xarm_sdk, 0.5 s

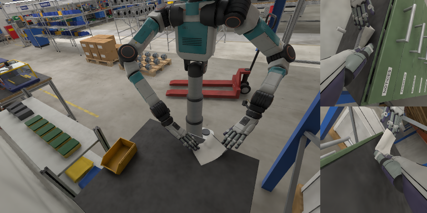R 443 103 984, 23 5 -97, -14 99 1, 25, tips 56 104 74, 27 138 94, 4 150 97, -17 141 93, -39 121 81. L 295 368 1004, 10 24 -97, -81 58 6, 26, tips 56 -104 74, 27 -140 92, 4 -150 97, -18 -142 93, -39 -121 80. Camera 873 361 1643, -61 -49 -62, -55 83 -12
right.set_servo_cartesian([443.2, 102.7, 984.1, 179.3, 13.7, -172.0])
right.set_gripper_position(229)
right.move_thumb(55.7, 103.9, 74.5)
right.move_index(27.1, 138.2, 94.1)
right.move_middle(4.1, 149.8, 97.2)
right.move_ring(-17.2, 141.4, 92.9)
right.move_little(-39.5, 120.8, 80.6)
left.set_servo_cartesian([295.5, 367.7, 1004.4, 176.6, 14.5, -126.5])
left.set_gripper_position(237)
left.move_thumb(55.5, -103.7, 74.0)
left.move_index(27.0, -139.8, 92.2)
left.move_middle(4.3, -149.5, 96.7)
left.move_ring(-17.5, -141.6, 92.8)
left.move_little(-39.4, -121.0, 80.3)

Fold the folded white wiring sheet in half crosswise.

right.set_servo_cartesian([442.1, 95.5, 963.1, 179.8, 13.2, -172.8])
right.set_gripper_position(235)
right.move_thumb(55.7, 104.2, 74.5)
right.move_index(26.8, 139.6, 92.5)
right.move_middle(4.1, 150.2, 96.4)
right.move_ring(-17.7, 140.8, 92.7)
right.move_little(-39.2, 120.2, 80.9)
left.set_servo_cartesian([295.4, 367.7, 1003.5, 176.6, 14.5, -127.0])
left.move_thumb(55.6, -103.7, 74.1)
left.move_index(27.1, -139.1, 92.8)
left.move_middle(4.2, -149.4, 97.5)
left.move_ring(-17.5, -141.2, 92.4)
left.move_little(-39.5, -121.2, 80.4)
